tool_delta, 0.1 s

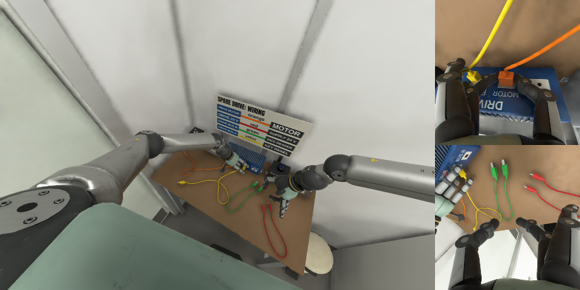R 229 629 264, -33 93 19, 51 34 -79, 29, tips 0 -24 145, 23 96 135, 0 23 146, -23 103 129. L 109 769 509, 34 90 27, -75 9 66, 17, tips 0 17 143, 23 -79 145, 0 -18 146, -23 -80 144. Base. Camera 814, 0 76 65, 100 0 0

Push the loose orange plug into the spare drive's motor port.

R500500500t500499500i500505496m500500500r500500500 L496499500500499500485t500476488i500499500m500540476r500499500 B500500500
